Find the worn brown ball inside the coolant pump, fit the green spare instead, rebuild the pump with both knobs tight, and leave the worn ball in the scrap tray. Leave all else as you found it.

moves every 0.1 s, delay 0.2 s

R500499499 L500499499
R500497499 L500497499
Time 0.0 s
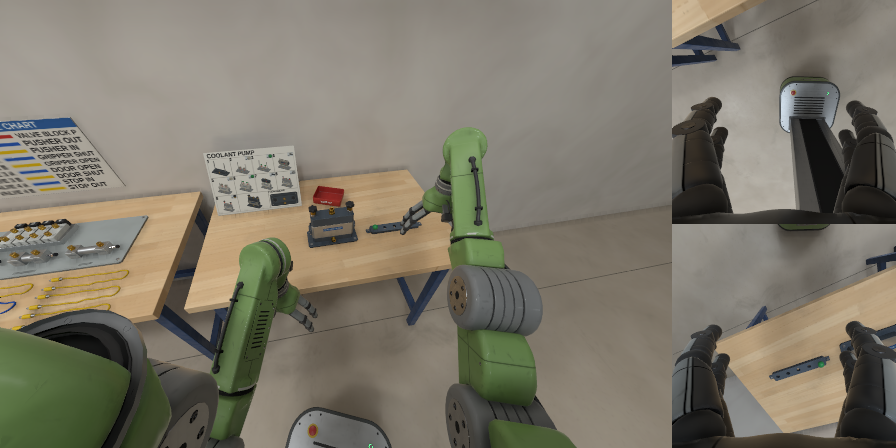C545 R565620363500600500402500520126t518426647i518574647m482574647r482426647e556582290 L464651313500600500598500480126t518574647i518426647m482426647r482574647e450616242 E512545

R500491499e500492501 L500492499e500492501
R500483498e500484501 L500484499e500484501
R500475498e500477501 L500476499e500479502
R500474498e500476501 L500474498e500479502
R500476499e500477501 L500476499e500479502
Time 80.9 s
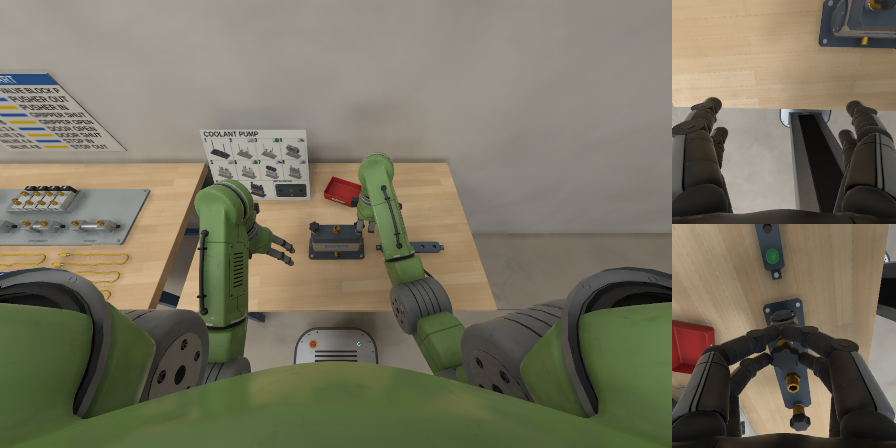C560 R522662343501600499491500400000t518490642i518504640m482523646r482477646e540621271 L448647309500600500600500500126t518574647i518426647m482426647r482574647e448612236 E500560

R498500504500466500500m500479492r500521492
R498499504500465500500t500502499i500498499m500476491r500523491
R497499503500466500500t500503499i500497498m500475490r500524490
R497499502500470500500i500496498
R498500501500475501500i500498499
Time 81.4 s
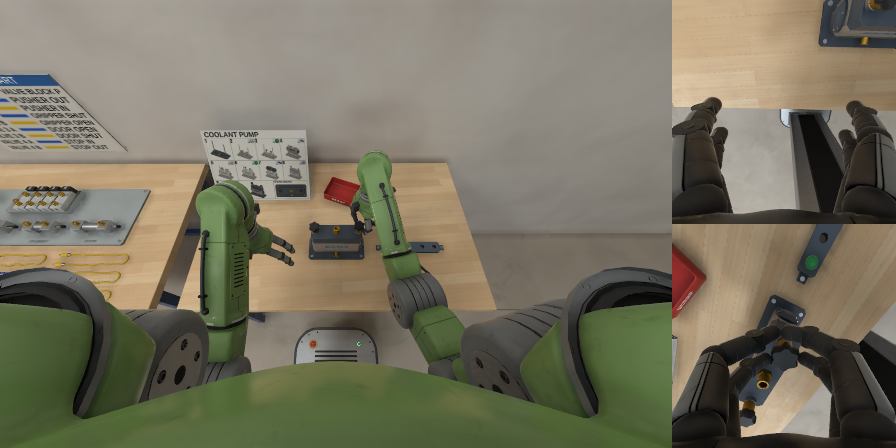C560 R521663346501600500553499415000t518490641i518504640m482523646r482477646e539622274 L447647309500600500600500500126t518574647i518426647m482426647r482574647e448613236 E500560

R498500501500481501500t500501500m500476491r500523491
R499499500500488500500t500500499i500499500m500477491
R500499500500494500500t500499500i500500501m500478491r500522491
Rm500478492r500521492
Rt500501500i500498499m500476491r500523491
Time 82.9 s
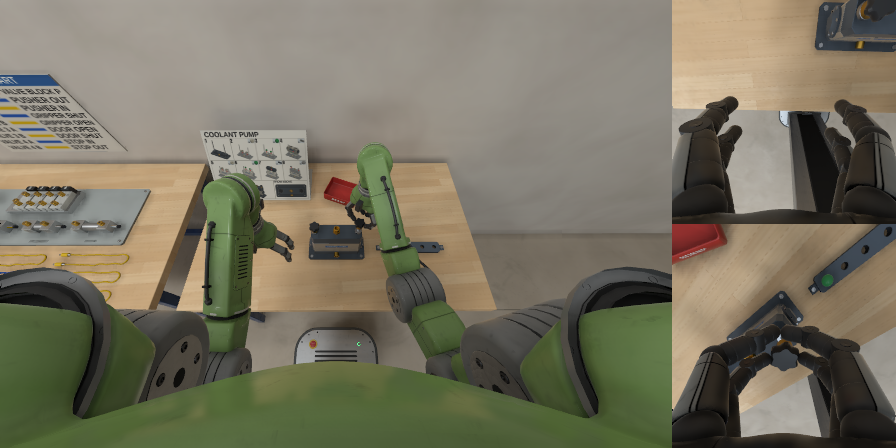C560 R520658347500600500580500440000t518489642i518505640m482523646r482477646e539621277 L450647312500600499600500500108t518564648i518440650m482440649r482560649e448612240 E500560

R507490494500503500500t500502499i500498498m500476490r500524490 L512500514t500483502i500525502m500525502r500475502
R511490490500504500500t500501500i500499500m500477491r500523491 L512499516t500495500i500502499m500502499r500498499
R516493486500504500500t500499500i500500501m500478492r500522492e507491485 L513498516t500499499i500499498m500499498r500501498
R519497483500505500500 L513497515t500497499i500504499m500504499r500496499
R524501480500507500500 L513498513t500481500i500528499m500528499r500472499
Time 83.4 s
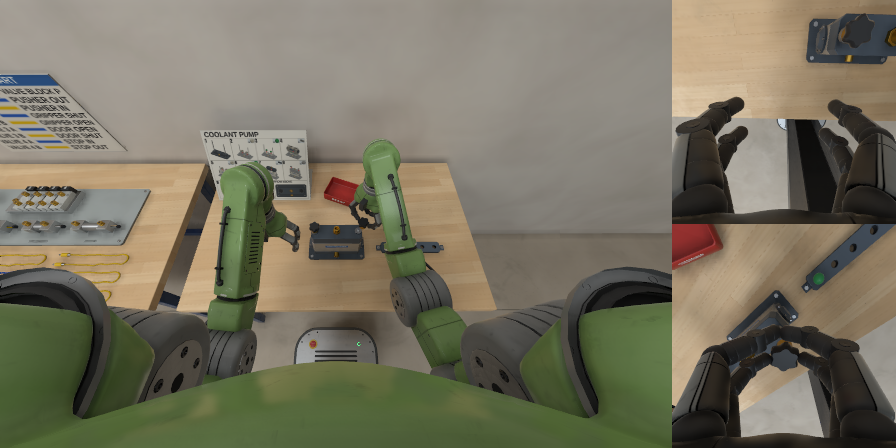C560 R523654344500600500577500436000t518490642i518504639m482523646r482477646e540618274 L456647320500600499600500500093t518556648i518446648m482447648r482553648e448612248 E500560

R528505478500508500500m500479492r500521492 L512499513500500500500t500500499i500501499m500501499r500499499
R528509478500507500500t500502499i500499499m500477491r500523491 L512499514t500504499i500493499m500493499r500507499
R526514478499507499500i500498498m500476490r500524490 L512500514t500504499i500490499m500490499r500510499
R524518480499508499500t500503499i500497498 L512501514t500499500i500497499m500497499r500503499
R522521481499508500500 L512501514t500496500i500502500m500502500r500498500
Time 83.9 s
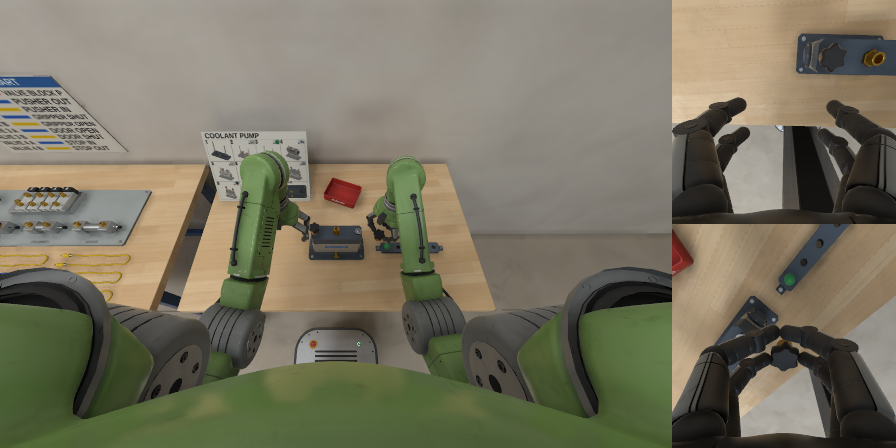C560 R537658334500600501568501427000t518489641i518504640m482523646r482477646e545620262 L462648329500600499600500500087t518553647i518450647m482450647r482550647e450612257 E500560

R519524484500508500500i500498499m500475490r500525490 L511502514t500494500i500504500m500504500r500496500
R517527486500507499500m500476490r500524490 L512502515t500489500i500513500m500513500r500487500e505499515
R515529488500507499500t500501500i500499500m500477491r500523491e501514485 L513503515t500497500i500503500m500503500r500497500
R512531488500508500500 L513503514t500492500i500514499m500514499r500486499
R509532489500508500500t499500500i500500499m500478492r500522492 L513504514t500504500i500499500m500499500r500501500e505498514
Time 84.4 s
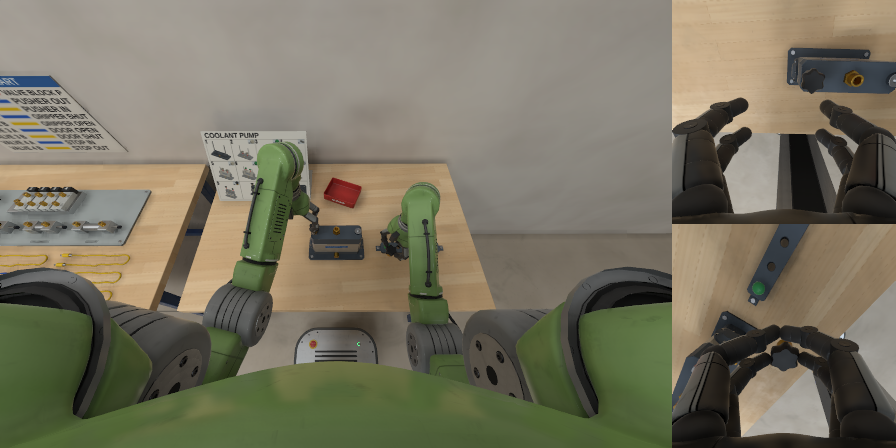C560 R547670325500600500557500418000t518490641i518503639m482523646r482477646e547627252 L469649337500600499600500500070t518543647i518457647m482457647r482543647e453612266 E500560

R507533492500508500500t500499500i500501500 L513505514t500499500i500501500m500501500r500499500
R505533494500507500500m500479492r500521492 L512505512501499499500t500499500e505497512
R504532495501507499500 L510506511t500497500i500502500m500502500r500498500
R503529496501507499500t500502499i500498499m500477491r500523491 L508507509t500498500i500505500m500505500r500495500
R501525497501506500500t500503499i500496498m500475490r500525490 L506506507t500489498i500517497m500517497r500483497
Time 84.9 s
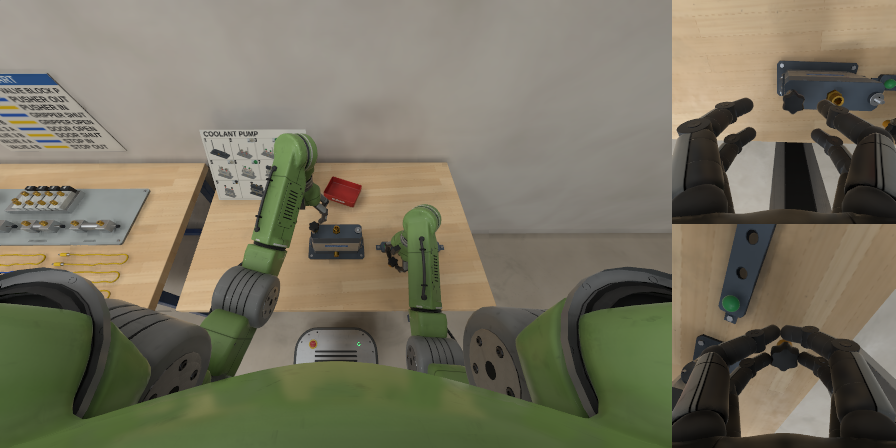C560 R552686321500600500545500411000t518489642i518504640m482523646r482477646e547633245 L476650345500600499600500501066t518542647i518460647m482460647r482540647e456609273 E500560

R500521497500505500500t500504498i500495498m500474489r500526489 L504507504500500500500t500495500i500503500m500503500r500497500
R501517498500504500500t500503499i500496499m500474490 L503507502t500494499i500507499m500507499r500493499
R500513499501503500500t500501499i500498499m500475490r500525490 L502505500t500499501i500497501m500497501r500503501
R499509499501502500500t500501500i500499500m500476491r500524491 L501504499
R499505499t500501500i500500499m500477491r500522491 L500502499
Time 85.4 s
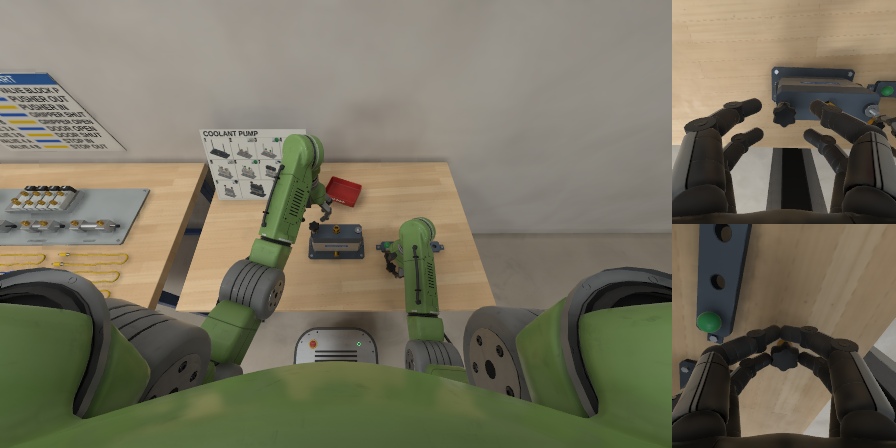C560 R553698320500600500536500407000t518490641i518503639m482523646r482477646e546636243 L479654348500600498600500501048t518534646i518469646m482470646r482531646e457611277 E500560

Rt500501500i500501500m500478492
Rt500500499r500522492
Rt500499500
Rt500501500i500499500
Rt500503499i500496499m500475490r500525490
Rt500504499i500495498m500473489r500527489
Rt500502499i500496498m500474490r500526490 L499499498
Rt500501499i500498499m500476490r500524490
Rt500500499i500500499m500478492r500522492
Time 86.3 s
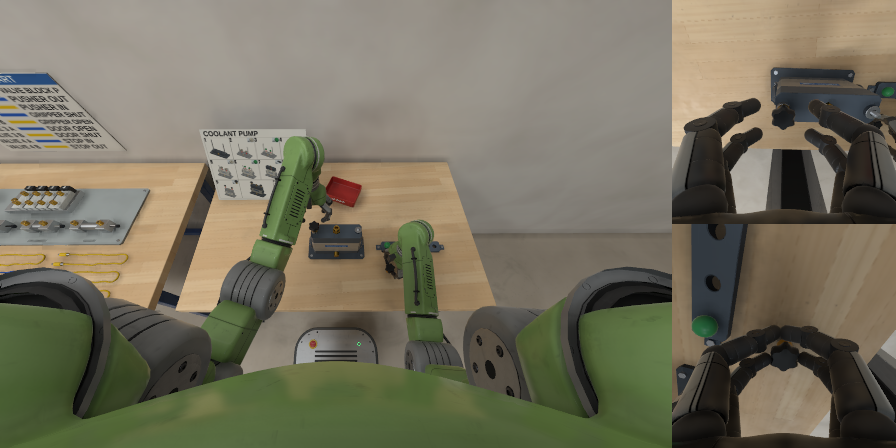C560 R552700320500600500535500406000t518490641i518503639m482523646r482477646e546637243 L479655348500600499600500501049t518533647i518467646m482468646r482533646e457612277 E500560

Rt500499500i500501500r500521492
Rr500522492
Rt500503499i500496498m500474489r500526489 L500501499
R499500499t500505498i500494497m500472488r500528488 L500503499
R499502499i500494497 L500506500t500499500i500501500m500501500r500499500
R500503499t500503499i500496499m500473489r500527489 L500510500
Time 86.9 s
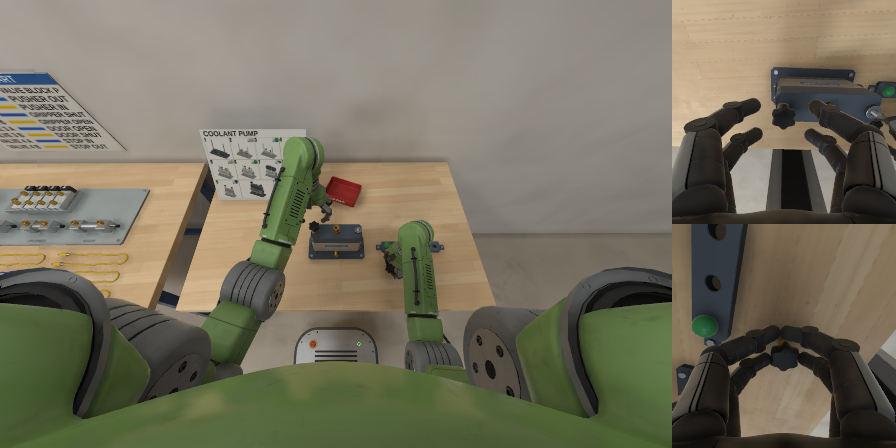C560 R552700320500600500535500406000t518490641i518503639m482523646r482477646e546637243 L479655348500600499600500501049t518533647i518467646m482468646r482533646e457612277 E500560

R500503499t500502499i500498499m500474489r500526489 L499514500t500498500i500503500m500503500r500497500
R500503499t500501499i500499499m500476490r500524490 L499515499t500499500i500501500m500501500r500499500
R500503499t500501500i500499500m500477491r500523491 L500513499t500497500i500503500m500503500r500497500
R500502499t500500501i500500501r500522491 L500510499t500499500i500500501m500500501r500500501
Rt500501500i500498500m500476491r500524491 L500506498i500499500
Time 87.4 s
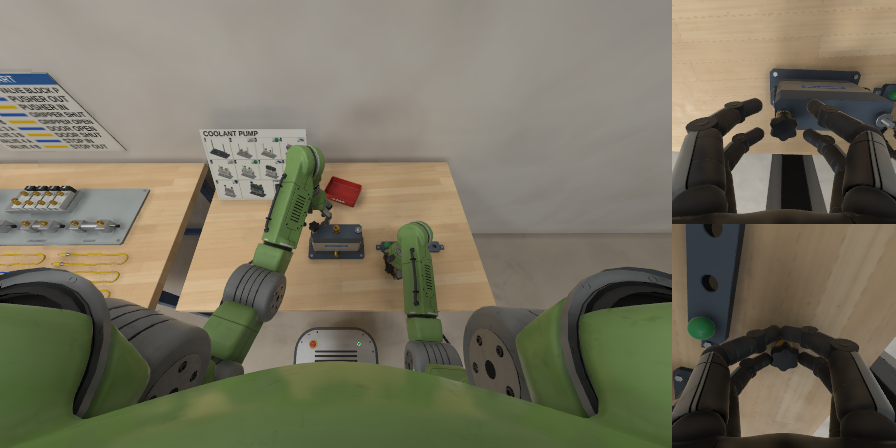C560 R552702320500600500535500406000t518490641i518503639m482523646r482477646e546637243 L479662348500600499600500501046t518531647i518469646m482469646r482531646e457615277 E500560

Ri500498499m500477491r500523491 Lt500501500i500499500m500499500r500501500
Rt500500499i500500499m500478492r500522492
Rt500499500i500502501m500480493r500520493
Ri500502501
Rt500501500i500499500m500478492r500522492 Lt500498499i500503499m500503499r500497499
Rt500502499i500497498m500476491r500524491 L499499500t500490498i500514497m500514497r500486497
R499500499t500500499i500500499m500479492r500521492 Lt500495500i500505500m500505500r500495500
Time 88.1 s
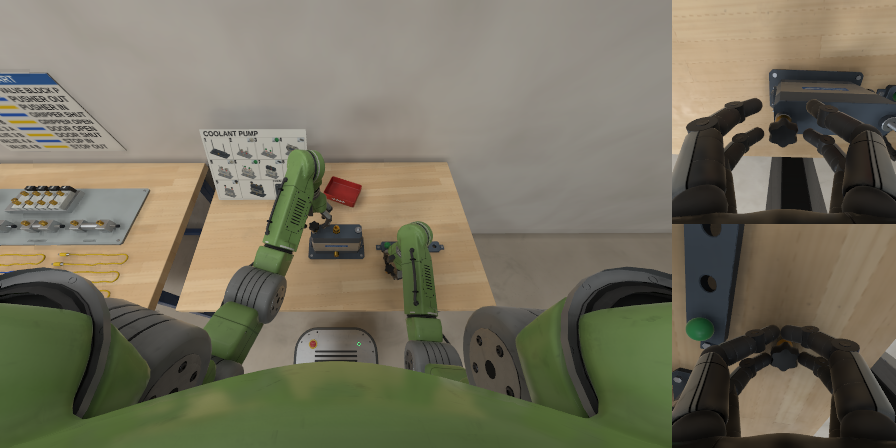C560 R552703321500600500535500406000t518489642i518505640m482523646r482477646e546637243 L479664348500600499600500501046t518531647i518469647m482469647r482531647e457617276 E500560

Rt500491503i500511504m500491497r500509497 Lt500499500
R500500499t500482505i500524507m500507501r500493501 Lt500493498i500510497m500511497r500489497
Rt500480505i500526507m500511502r500488502 Lt500500501i500499501m500499501r500501501
Rt500487502m500512501r500488501 Lt500501501
Ri500509501m500508501
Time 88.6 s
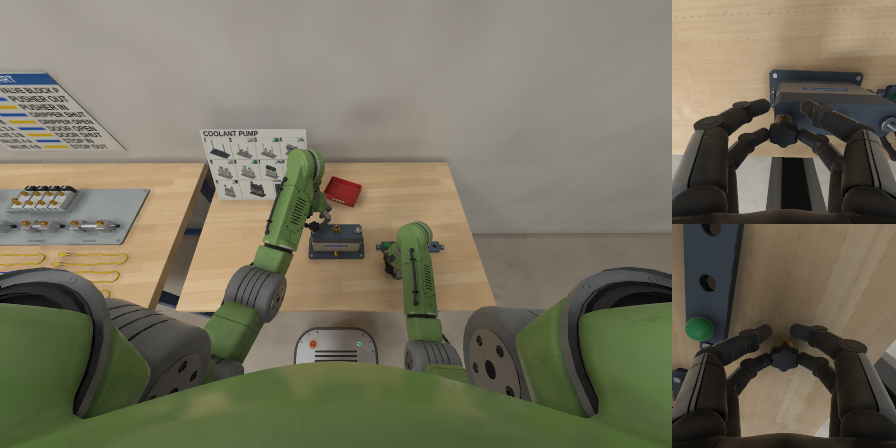C560 R552703320500600500535500406025t518477645i518519645m482523645r482477646e546637243 L479664348500600499600500501025t518522645i518480645m482477646r482523646e457617276 E500560

Rm500503500r500498500
hold
Rm500499500 Lt500495500i500505500m500506500r500494500
hold
Lt500495500i500505500m500501500r500499500
Lt500495498i500509497m500512496r500488496
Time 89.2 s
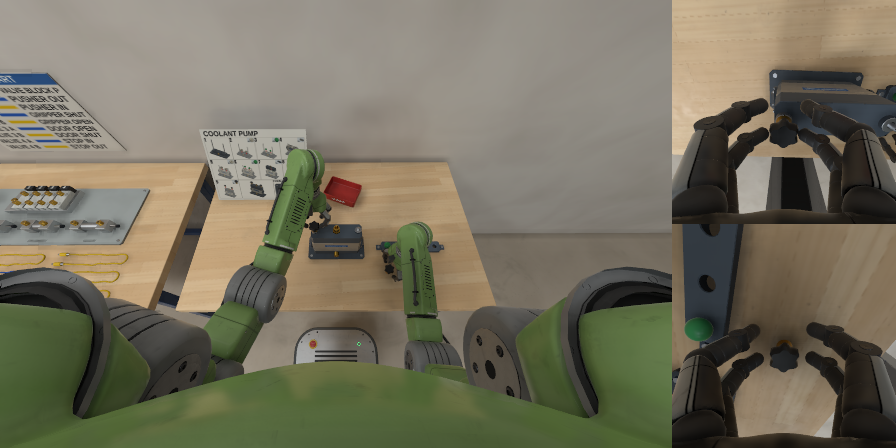C560 R552703320500600500535500406048t518468646i518532647m482533647r482468647e546637243 L479664348500600499600500501031t518524646i518476647m482475647r482525647e457617276 E500560

Lt500489495i500519492m500523491r500477491
Lt500487494i500521490m500527489r500473489
Lt500492496i500513494m500524490r500475490
Lt500499500i500502500m500522492r500478492
Lt500510505i500484507m500504500r500496500
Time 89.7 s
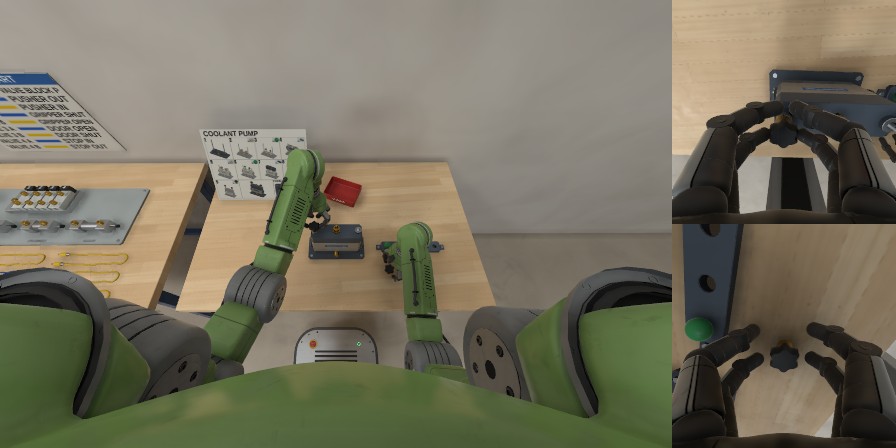C560 R552703320500600500535500406048t518468646i518532647m482532647r482468647e546637243 L479664348500600499600500501000t518510642i518496640m482477647r482523647e457617276 E500560

Lm500505500r500495500
Lr500494500
Lm500507499r500492499
Lm500508498r500491498
R499496499 Lm500509498
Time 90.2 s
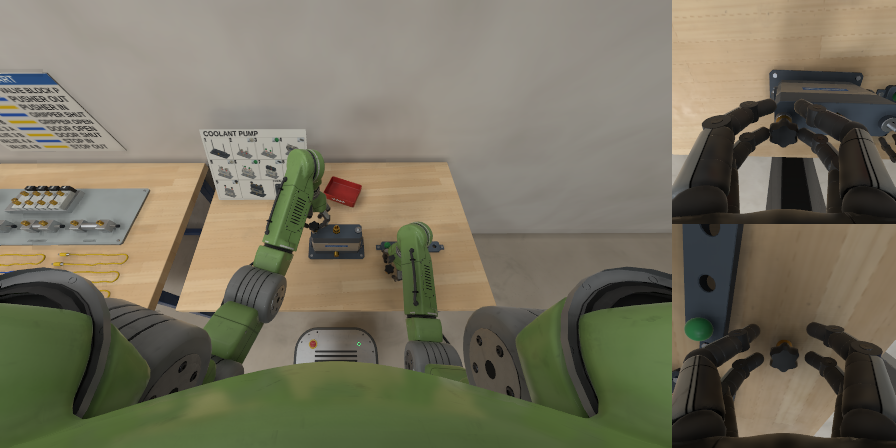C560 R552703320500600500535500406048t518468646i518532647m482532647r482468647e546637243 L479664348500600499600500501020t518519646i518483646m482476648r482524648e457617276 E500560

R499490500 Lm500510497r500490497
R499481500 Lm500511497r500489497
R499473500 Lm500512497
R500468500 Lm500513497r500488496
R500467499 Lm500513496r500487496
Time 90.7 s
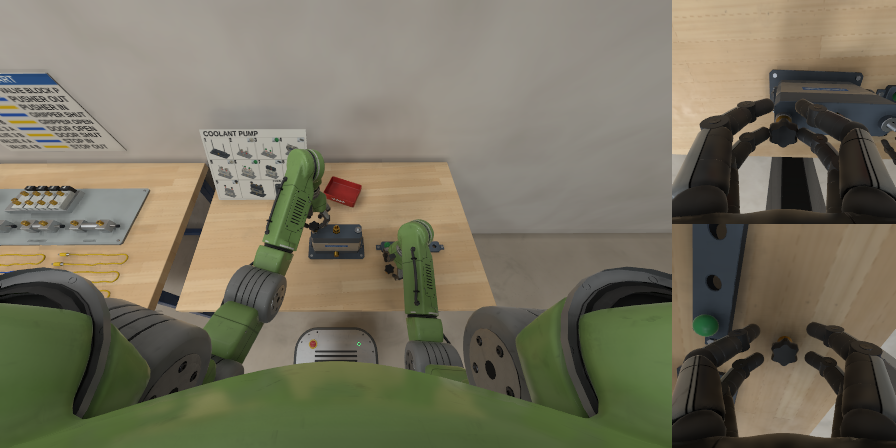C560 R552699321500600500535500406048t518468646i518532647m482532647r482468647e546636243 L479664348500600499600500501022t518519647i518481646m482477648r482523648e457617276 E500560

R500468499 Lm500514496r500486496
R500468499 Lr500486495
R501472499 Lm500515495r500485495
R501478499 Lm500516495r500484495
R501486499 Lm500517495
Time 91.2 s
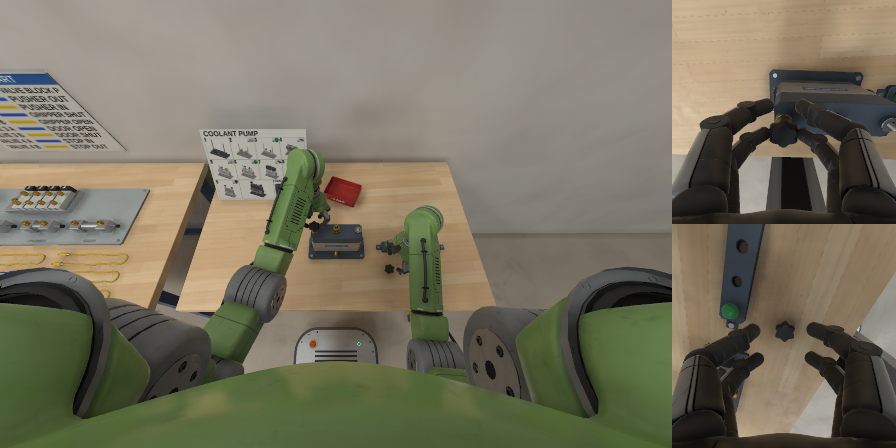C560 R552682321500600501535501406048t518468646i518532647m482532647r482468647e546632244 L479664348500600499600500501022t518519647i518481646m482477648r482523648e457617276 E500560

Lm500517494r500483494
Lm500518494r500482494
Lm500519494
R499499499 Lr500481493
Lt500495500i500505500m500507498r500493498
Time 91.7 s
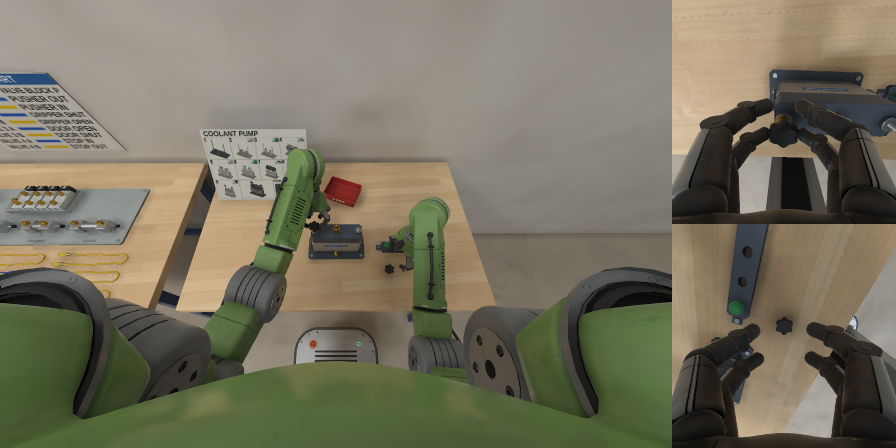C560 R553675321500600500535500406048t518468646i518532647m482532647r482468647e547629245 L479664348500600499600500501022t518519647i518481646m482477647r482523647e457617276 E500560

Lm500504499r500496499
Lt500495500i500505500m500503499r500497499
Lt500495500i500505500m500503499r500497499
Lt500495500i500505500m500503499r500497499
Lt500495500i500505500m500503499
Lt500495500i500505500r500498499
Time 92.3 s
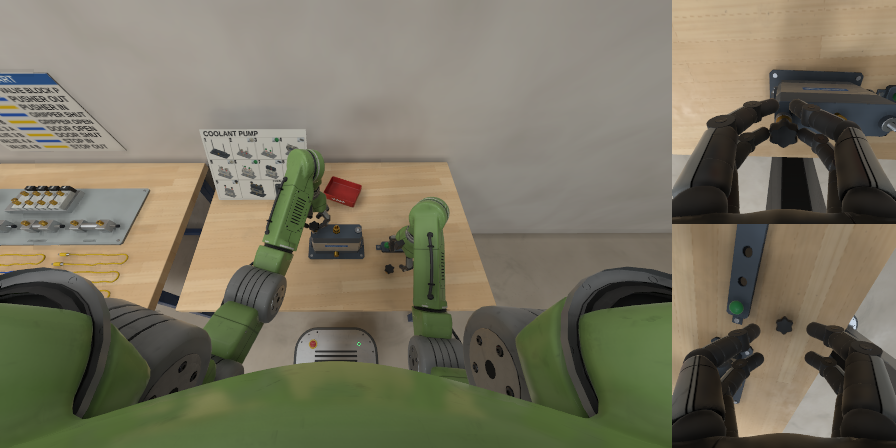C560 R553675321500600500535500406048t518468646i518532647m482532647r482468647e547629245 L479664348500600499600500501008t518512647i518488647m482476647r482524647e457617276 E500560

Lt500495500i500505500m500502499
Lt500499500i500501500m500503499r500497499
Lt500492496i500512494m500516495r500484495
Lt500481488i500528482m500532486r500468486
Lt500471480i500540469m500546473r500454473
Lt500470478i500541466m500548469r500451469
Lt500471479
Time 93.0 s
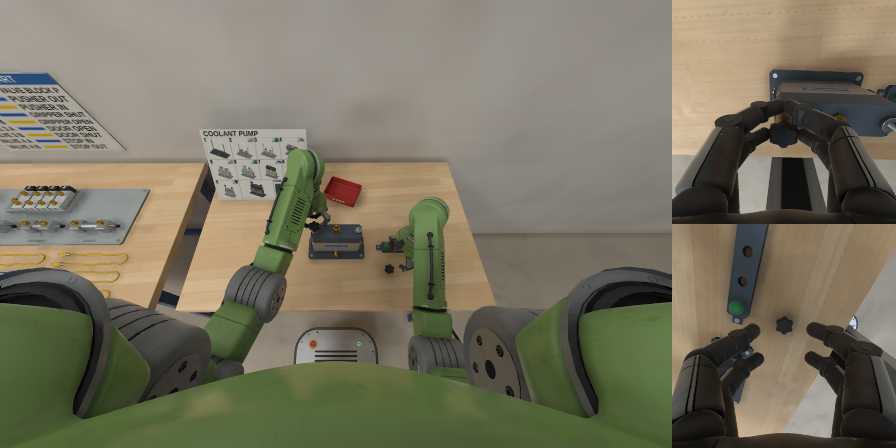C560 R553675321500600500535500406048t518468646i518532647m482532647r482468647e547629245 L479664348500600499600500501000t518504645i518495645m482478646r482522646e457617276 E500560

Lr500452470
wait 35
L499499499500498500500
L499499499500495500500
L498498499500492500500
L498498498500489500500
L498498498500489500500
L498498498500490500500
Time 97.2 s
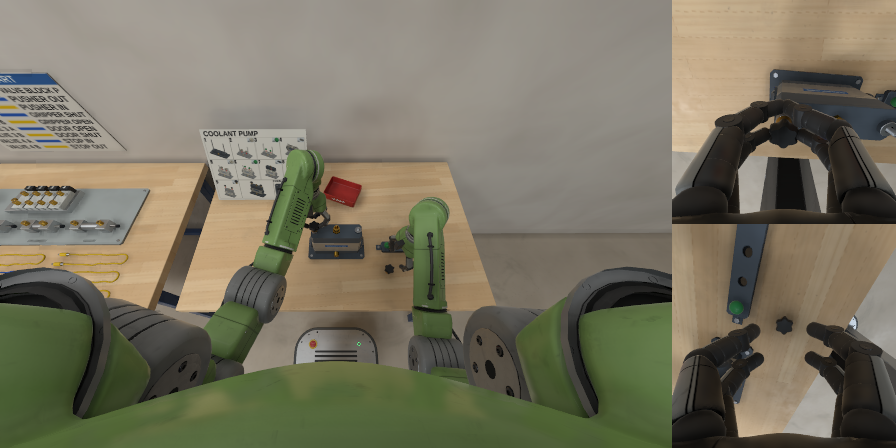C560 R553675321500600500535500406048t518468646i518532647m482532647r482468647e547629245 L478664348500600499600500507000t518503645i518495645m482478646r482522646e457618276 E500560

L499498498500493500500
hold
hold
hold
hold
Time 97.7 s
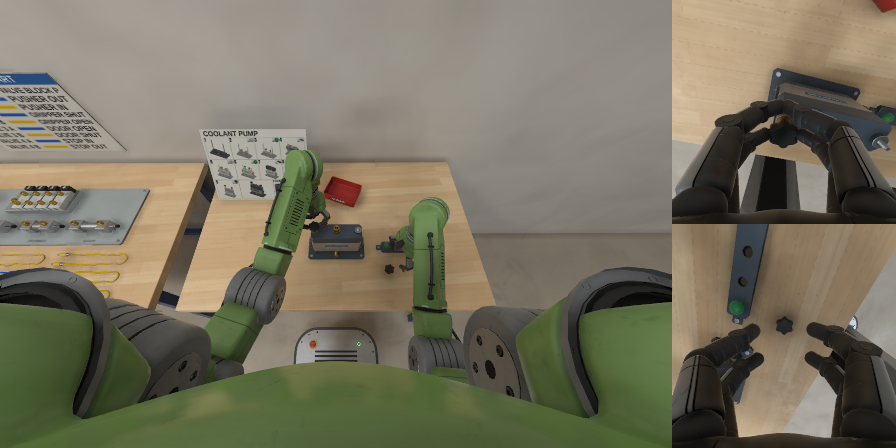C560 R553675320500600500535500406048t518468646i518532647m482532647r482468647e547629245 L478664348500600499598500521000t518503645i518495645m482478646r482522646e457618275 E500560

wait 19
L499498499500499500500
L499498499500495500500
L498498499500490500500
L498498498500484500500
L497498498500479500500m500545471
L496498497500473500500t500474481
L496499496500468500500t500475482i500540467
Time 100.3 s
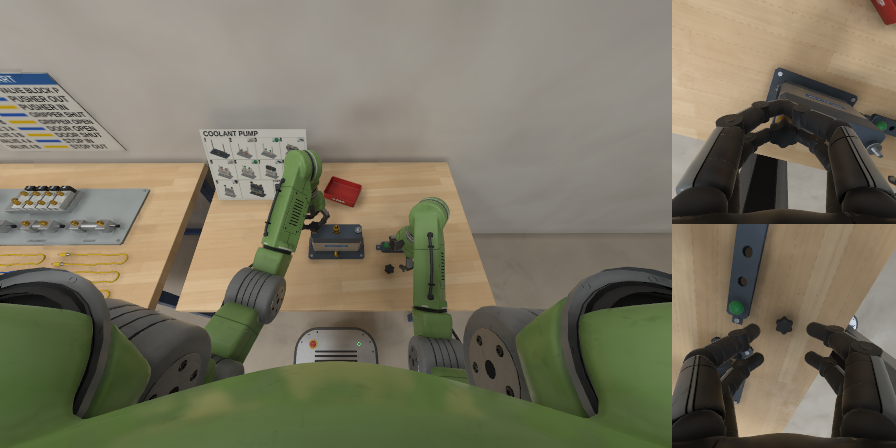C560 R553675320500600500535500406048t518468646i518532647m482532647r482468647e547629245 L477664348501600499594500534000t518502643i518496644m482481646r482519646e457619276 E500560

L496499496500466500500t500479486i500542466
L496499495500466500500
L497500495500466500500
L497500495499466500500i500542465
L498500494499466500500
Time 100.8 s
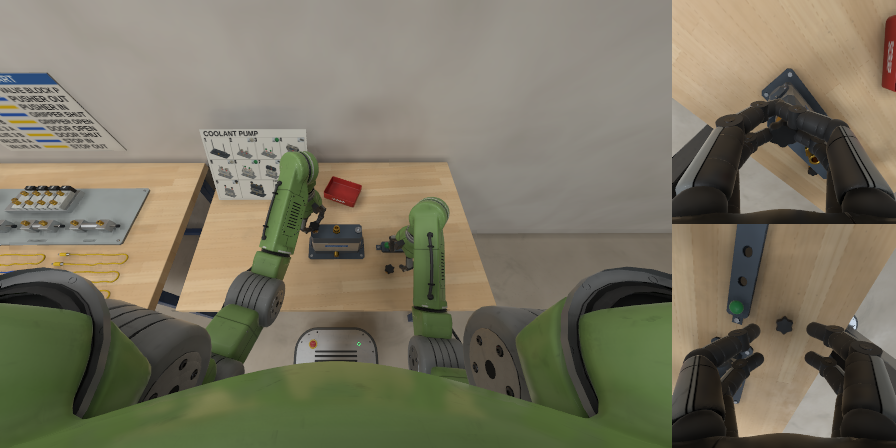C560 R553675321500600500535500406048t518468646i518532647m482532647r482468647e547629245 L475664346501600500561499579000t518496640i518494646m482481646r482519646e456622275 E500560

L499500494500466500500e499502495
L500501494500466500500
L501501494500467500500e499500495
L502501494500466500500
L502501494500466500500e500500495
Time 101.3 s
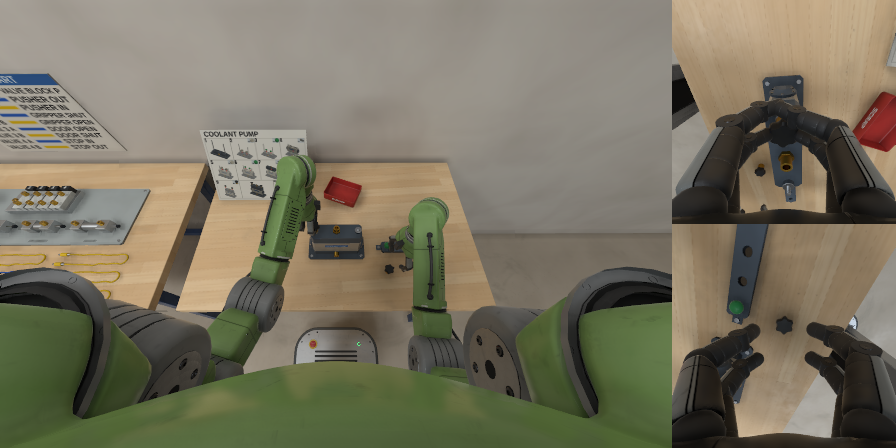C560 R553676321500600500535500406048t518468646i518532647m482532647r482468647e547629245 L474664344501600501502499600000t518496640i518494646m482480646r482519646e455625273 E500560

Re500504501 L503500494499466500500
L504500495499466500500e500499497
L504500495500466500500
L504500496500466500500e501498497
L505499496500466500500
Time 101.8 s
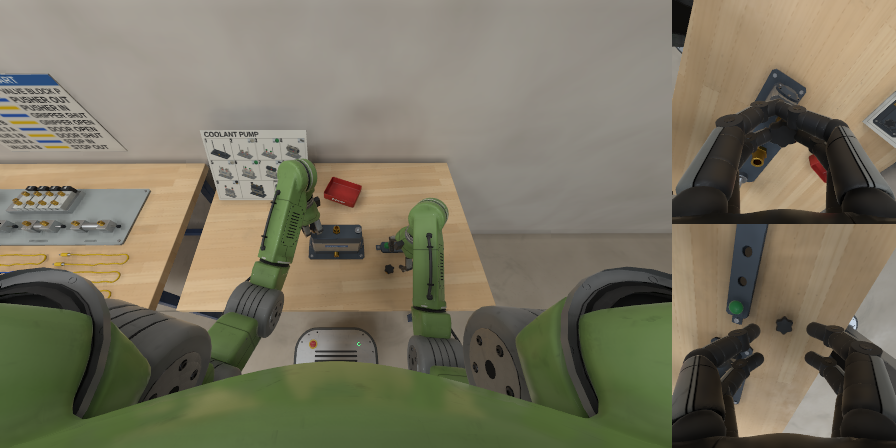C560 R553676321500600500535500406048t518468646i518532647m482532647r482468647e547630245 L475665341501600501443500582000t518496640i518494646m482481646r482519646e455626270 E500560

L505499497500466500500e501498499
Re500504501 L506499498500466500500
L506499499500467500500e502498501
L506499499500467500500
L506499500500466500500e502497501
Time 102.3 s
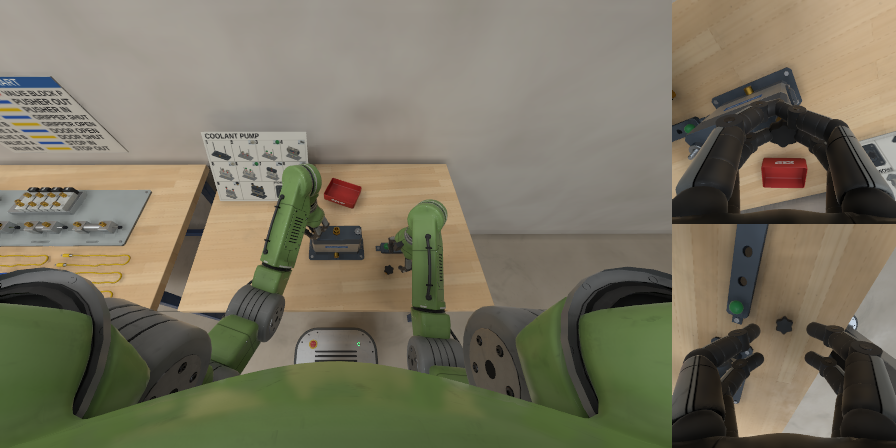C560 R553677321500600500535500406048t518468646i518532647m482532647r482468647e547631245 L477666339500600501405499532000t518496640i518494646m482481646r482519646e455627269 E500560

L505499501500466500500
L505499501500466500500e502498502
Re500504501 L505499502501466500500
L505499502501466500500e502499502
L505499503501466500500
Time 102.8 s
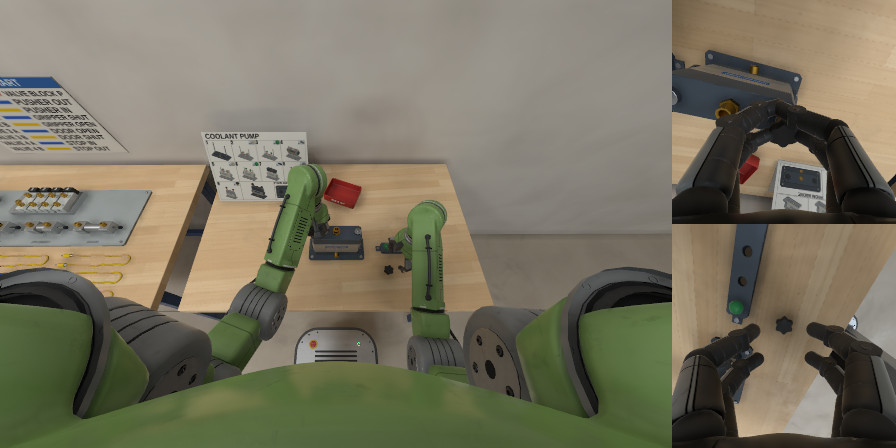C560 R552679321500600500535500406048t518468646i518532647m482532647r482468647e547632245 L480667339499600500404499471000t518496640i518494646m482481646r482519646e456627270 E500560

L504499503500466499500e502498504
L504499503500466499500
L503499504500466500500
L502500504501466500500e502498504
Re500503501 L502500504501467500500
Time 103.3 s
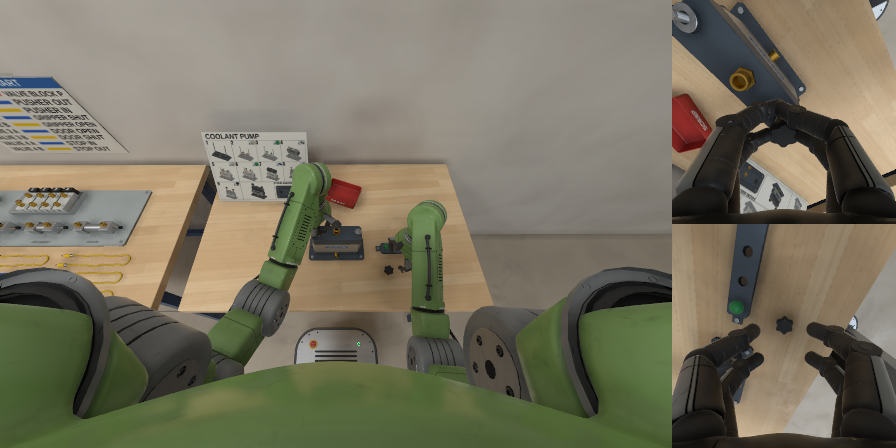C560 R553679321500600500535500406048t518468646i518532647m482532647r482468647e547632245 L483667341499600500440499420000t518496640i518494646m482481646r482519646e458628272 E500560

L501500504500467500500e502499505
L500499505500466500500
L500499505501466499500
L499499504501467500500
L498499504500471500500
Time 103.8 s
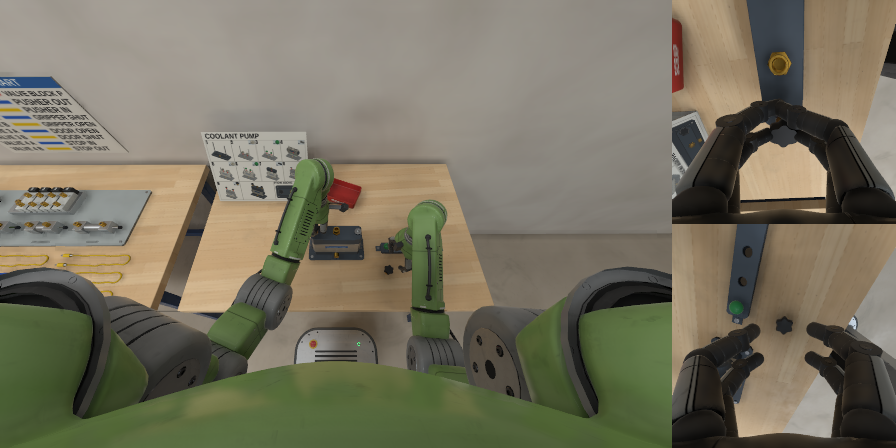C560 R553678321500600500535500406048t518468646i518532647m482532647r482468647e547632245 L484667344499600499498499400000t518496640i518494646m482481646r482519646e459627275 E500560

L498498503500476500500
L498498502501482500500
L499498501501488500500
L499498500500494500500
L499498499500498500500
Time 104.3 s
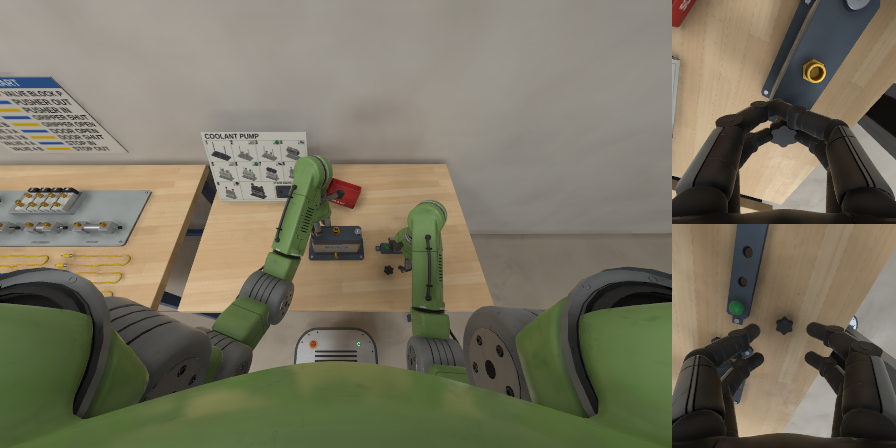C560 R552678321500600500535500406048t518468646i518532647m482532647r482468647e546632245 L483667346499600499546499411000t518496640i518494646m482481646r482519646e459629277 E500560

L500498499
hold
hold
hold
hold
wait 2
